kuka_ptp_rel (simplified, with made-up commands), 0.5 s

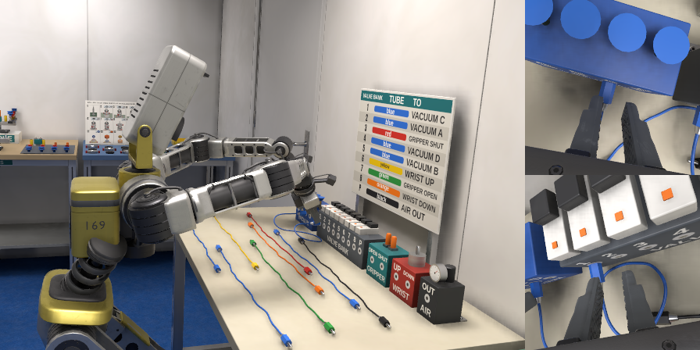R joints 106 -4 -105 60 -88 53 -105, 593 133 81, 49 34 -80, -1 -92 -40, 21. L joints 105 44 -97 78 -93 77 -144, 598 278 83, 37 2 -93, 4 -100 0, 21. Torso joints 240. Base. Camera -87 -1348 521, 31 93 -19, 95 -31 6

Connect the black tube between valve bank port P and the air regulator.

R: PTP_REL {A1 9.55, A2 13.96, A3 -6.46, A4 21.31, A5 -4.96, A6 7.79, A7 23.04}
L: PTP_REL {A1 3.51, A2 -6.47, A3 -3.17, A4 3.14, A5 -1.53, A6 5.11, A7 24.28}
SET_torso({t1 0.9})
